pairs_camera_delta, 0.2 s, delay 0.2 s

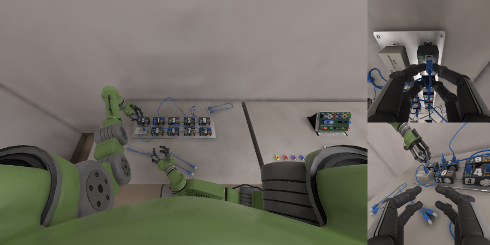R -159 174 754, -56 -48 67, 82 -24 51, 27, tips 18 -21 147, 18 22 147, -18 21 147, -18 -22 146. L -318 -41 887, 37 45 81, 3 -88 47, 6, tips 19 12 145, 18 -10 145, -18 -5 148, -18 4 147. Base. Head 0 60. Camera 839, 0 -49 -87

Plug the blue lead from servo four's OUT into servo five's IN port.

R: position x=+0 y=+0 z=+0 grip=+1 thumb thumb_x=+0 thumb_y=+0 thumb_z=+0 index index_x=+0 index_y=+0 index_z=+0 middle middle_x=+0 middle_y=+1 middle_z=+0 ring ring_x=+0 ring_y=+0 ring_z=+0 | L: position x=+2 y=+6 z=+8 rotation rx=+0.0 ry=-0.1 rz=+0.0 grip=-6 thumb thumb_x=+0 thumb_y=-28 thumb_z=-17 index index_x=+0 index_y=+40 index_z=-29 middle middle_x=+0 middle_y=+45 middle_z=-37 ring ring_x=+0 ring_y=-44 ring_z=-36 | base forward=+0 left=+0 turn_left=+0.0 | head pan=-0.1 tilt=+0.0
